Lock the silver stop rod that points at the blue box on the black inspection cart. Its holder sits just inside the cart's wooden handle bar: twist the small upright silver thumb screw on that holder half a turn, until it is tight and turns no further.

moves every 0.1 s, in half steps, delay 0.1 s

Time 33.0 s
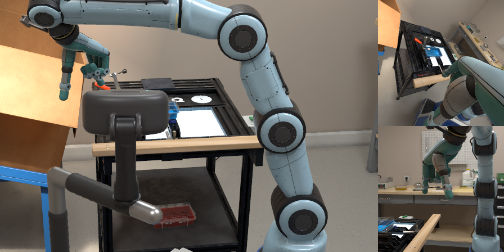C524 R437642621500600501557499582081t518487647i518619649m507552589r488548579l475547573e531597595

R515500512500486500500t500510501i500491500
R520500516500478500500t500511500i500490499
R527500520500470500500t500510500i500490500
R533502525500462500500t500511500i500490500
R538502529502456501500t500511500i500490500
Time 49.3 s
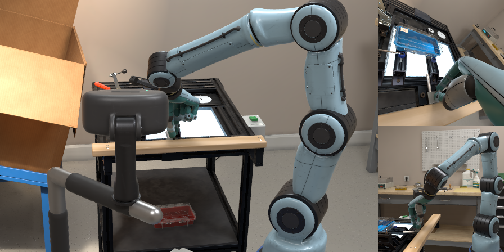C524 R494692669499600501542499591000t518545647i520566649m508553575r488551566l474550560e575591596

R503498497498526499500
R503498497501528498500
R503498497501528498500
R503498497498528499500
R503498497498526499500
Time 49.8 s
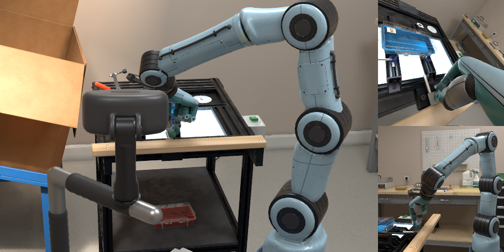C524 R493692669499600501558499582000t517545647i520566649m508553575r488551566l474550560e570591598

R503498497498526499500
R504496495498526499500
R504496495498528499500
R503496497498528499500t505534484
R503496497498528499500
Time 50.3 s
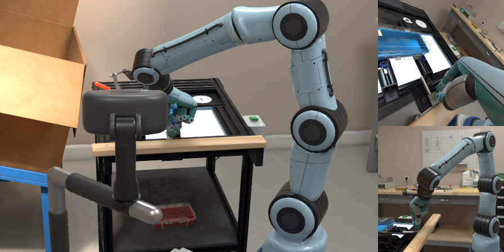C524 R493692669499600501571500570000t517545647i520566649m508553575r488551566l474550560e565591601

R503496497500526500500
R504496495500526500500
R502496494500526500500
R502496494498528499500t506535484
R502496494498526499500
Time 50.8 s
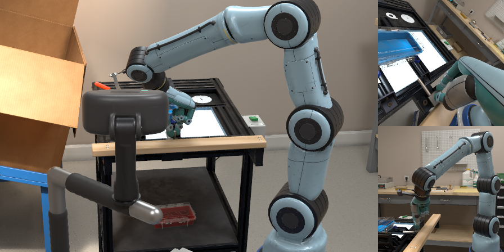C524 R493692669499600501582500557000t517545647i520566649m508553575r488551566l474550560e561592603

R501496496498524499500
R501498496498518499500
R502498494498512499500
Rt508535484
hold
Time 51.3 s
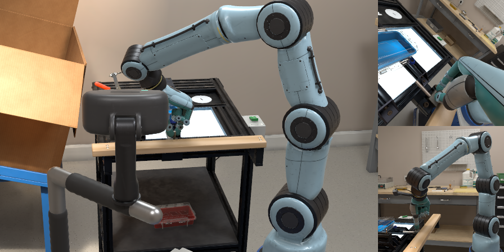C524 R493692669500600501590500544000t516545647i520566649m508553575r488551566l474550560e557592605

hold
R501496496500504500500
R501496496500508500500
R501496496498512499500
R500496496498516499500
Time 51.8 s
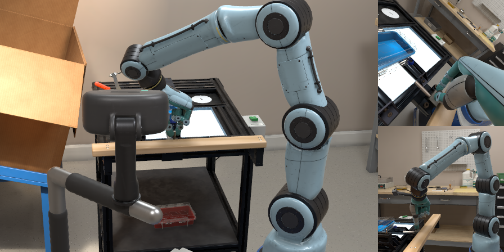C524 R494692669500600501591500541000t517545647i520566649m508553575r488551566l474550560e557592606

R500496496498518499500
R500496496500520500500
R500496496500520500500
R500496496500522500500t509535483
R501496496498520499500
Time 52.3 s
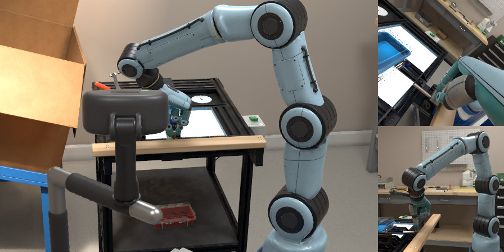C524 R493692669500600501595499530000t516545647i520566649m508553575r488551566l474550560e554593607

R501498496498522499500
R501496496498520499500
R500496496500520500500
R500496496499520502500t511535483
R500496496499522502500
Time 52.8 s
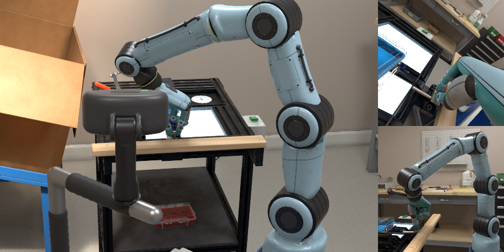C524 R493692670501600501599499517000t515545647i520566649m508553575r488551566l474550560e552594609

R500496496497522501500
R500496496498520499500
R500498496498518499500t512535483
R500498496500514500500
hold
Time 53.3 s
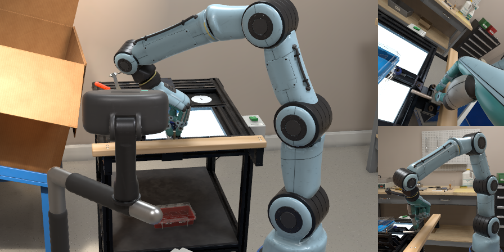C524 R494692670501600501600499504000t515545647i520566649m508553575r488551566l474550560e550594611

hold
hold
Rt513535483i506467482
hold
hold
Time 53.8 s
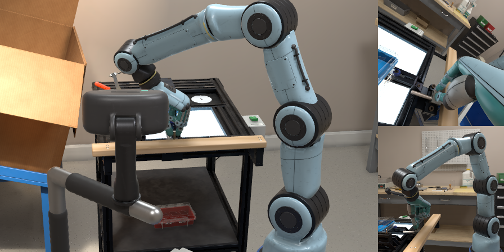C524 R494692670501600501600499501000t515545647i520566649m508553575r488551566l474550560e549594612

hold
R500498496497506501500
R500496496497510501500t514535483i506467483
R500496496498514499500
R500496496500514500500
R500496496500516500500
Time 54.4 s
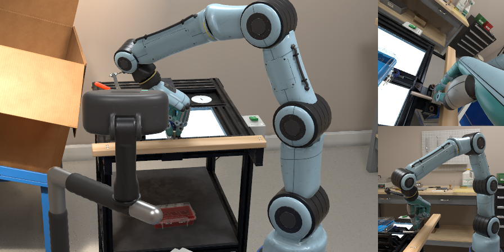C524 R494692670501600501600499497000t516545647i520566649m508553575r488551566l474550560e549595612

R500496496499514502500
R498496495499512502500t496525487i506467482
Rt494518490i507467482
hold
hold
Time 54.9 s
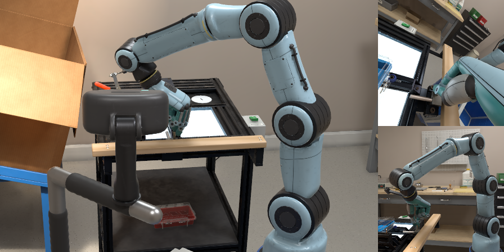C524 R494692670501600501599500489000t529560642i520564649m508553575r488551566l474550560e548595613

Rt489486506i500502501m500498514r500497512l501496511
Rt489490506
R495498496
R499500502t490497501i502489496m500501502r500500502l500500501
R503498510t492510494i504475489m500500497r500501497l501501497
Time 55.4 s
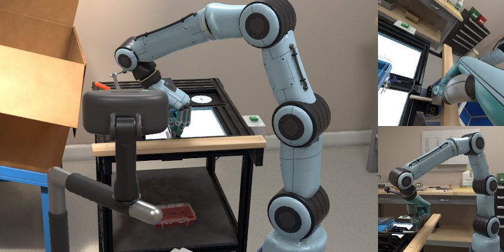C524 R494692670500600501599500488000t529558645i519568650m508551588r488548578l475546571e548595613

R504490512t495522486i507464481m500500496r500500496
R505480510t495525486i505464481m500500496l501501497
R502472505m500500496r500500497l501500497
R501470498t494524487m500500496r500500497l500500497
R499478497m500500496r500501497l500500497
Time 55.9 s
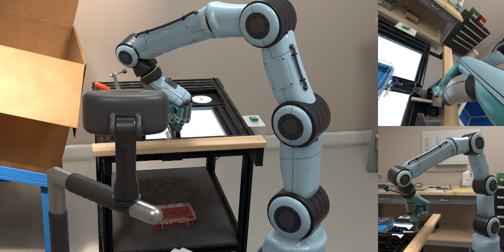C524 R494689672500600501599500488000t529557644i520563649m508552583r488548574l475547567e549595613

Rm500500496r500501497l500501497
Rm500500496r500501497l500501497
Rt494521489i506471485m500500496r500501497l500501497
Rt493513493i504478490m500500497r500501497
Rt492505496i502486494m500501497r500501497l500501498
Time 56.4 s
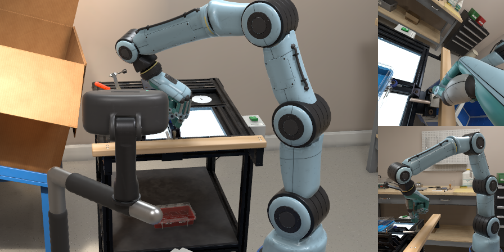C524 R494687671500600501599500488000t529557644i520563649m508552577r488549569l474548562e550594613

Rt495501498i501491497m500501497
Rt495495501i500501501m500498503l500500498
Rt493479505i499520505m499497528r500500501l500500499
Rt493458506i500545503m497524563r500499502l501499502
Rt495444502i507554498m496563567r500498507l501499504
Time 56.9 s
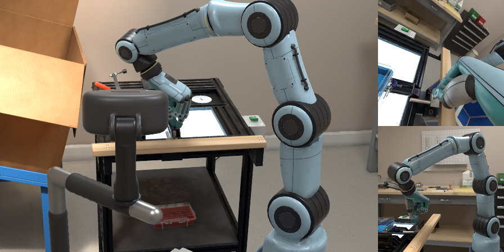C524 R494687671500600501599500488000t524549646i519568651m508549582r489550566l474549559e550594613

Rt498453498i505540495m501567545r500498511l501498508
Rt499473497i506520496m502550513
Ri504510497m503523500
Rt499495499m501510499l500500502
Rl500500502
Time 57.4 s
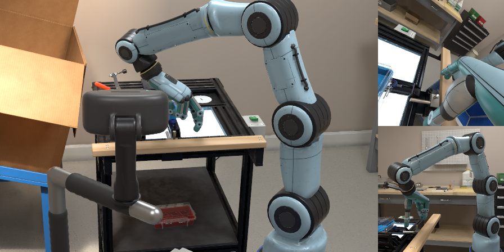C524 R494687671500600501599500488114t519489647i526623649m507621650r489548578l475547568e550594613

Ri501500500l500500502
Rt500501500i501497501m500499500l500500502
R500500500500498500500t499505501i501492501m500496500
R500500500500494500500t499508501i500489501m500492500
R501500498500490500500t500510501i500489500m500490500
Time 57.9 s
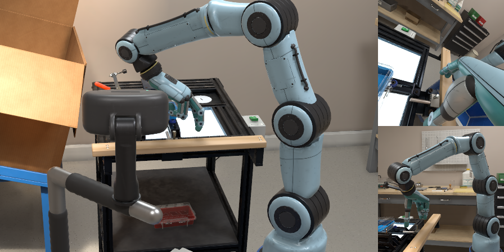C524 R494687671500600501599500489113t518490647i528619649m507622649r489548578l474547570e550594613

R501500498500486500500t500510500i500490500m500489500
R501500498500482500500t500510500i500490500m500489500
R498500499500476500500t500511500i500490500m500489500
R498500499500474500500t500511500i500489500m500489500
R499498497500472500500t500511500i500489500m500489500
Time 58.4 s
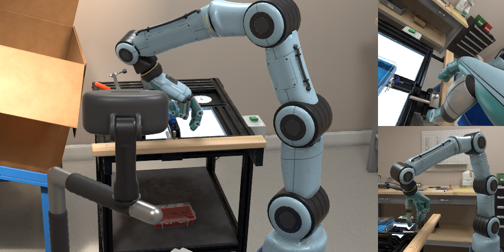C524 R494687671500600500600500500080t518506648i528602649m507605649r489548578l474547571e551594612

R501498498500472500500t500511500i500489500m500489500
R499500497500472500500t500511500i500489500m500489500
R498500499500472500500t500510500i500489500m500489500
R499498497500472500500t500509500i500489500m500489500
R498498499502472501500t500509500i500489500m500489500
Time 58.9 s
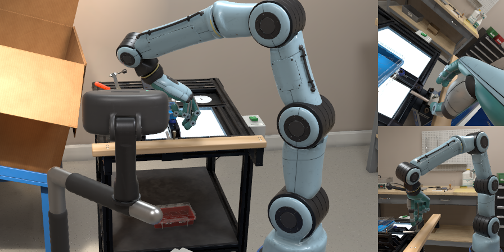C524 R494687671500600500598500519046t518522648i528584649m507587649r489548578l474547571e553593609

R499498497502472501500t500510500i500494500m500489500
R498500499500472500500t500510500i500495500m500495500
R499500497500472500500t500500499
R498500499500472500500t501509497i499493498m500494498r500500499l501500499
R499500497502474501500t500501500i500499500m500498500r500500501l501500500
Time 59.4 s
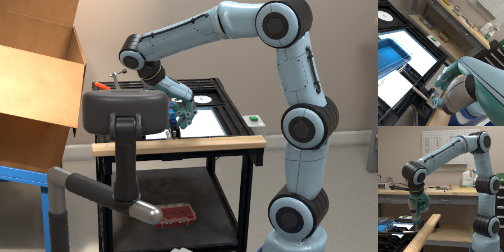C524 R494686670500600500592500538025t518533648i528575649m507577649r489548578l474547571e557592606

R501500498502474501500t500502501i500501500
R501500498500472500500t499499502l500500501
R501500498500472500500t500506499i500497499m500497499r499500499l500500499
R499500497500472500500t500501500i500501500m500501500r499500500l500500501
R499498497500472500500m500501500
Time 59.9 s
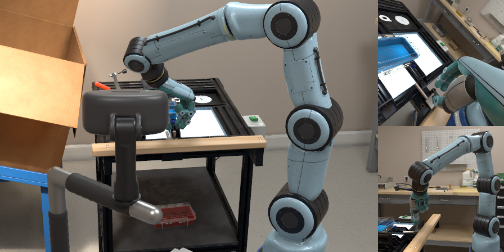C524 R494687670500600500584500555017t518538648i528572649m507573649r488547578l475547570e561592603

R501498498502472501500l500500501
R501500498500472500500
R501500498500472500500
R499500497500472500500
R500502496502472501500
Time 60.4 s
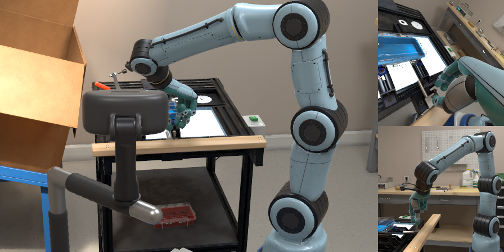C524 R494687670500600500572500570021t518536648i528575649m507575649r488547579l474547571e566591601

R499506497502474501500
R499508497500478500500
R499512497500482500500
R501512498500486500500
R501512498
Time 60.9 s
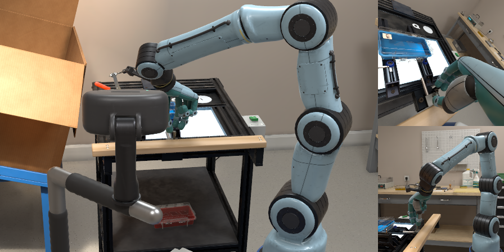C524 R493688669500600501559499581021t518536648i528575649m507575649r488547579l474547571e570591598

R500510500
R500512500
R500512500
R499512502
R497512501
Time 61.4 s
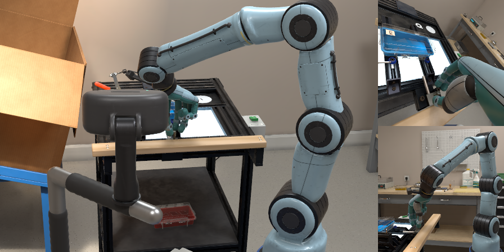C524 R493690669500600501557499582021t518536648i528575649m507575649r488547579l474547571e570591598

R500510500
R500508500
R501506498
hold
hold
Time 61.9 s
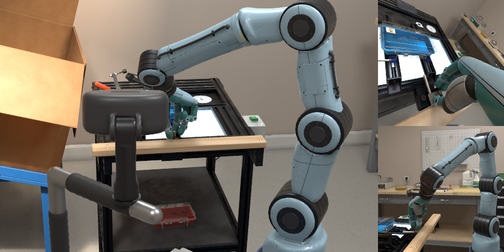C524 R493692669500600501557499582021t518536648i528575649m507575649r488547579l474547571e569591599

R500500500
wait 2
Rt500503500i500498500m500498500
R499500497t500505500i500496500m500495500
Rt500505500i500496500
Rt500505500i500496500m500495500
Rt500504500i500496500m500495500
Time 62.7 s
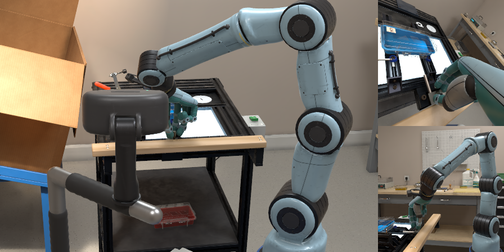C524 R493692669500600501557499582012t518541648i528571649m507570649r488547579l474547571e569591599

Rt500504500i500495500m500495500
Rt500504500i500495500m500495500
Rt500505500i500495500m500499500
Rt500499500i500495500
Rt500507498i499498499m500495498r500500499
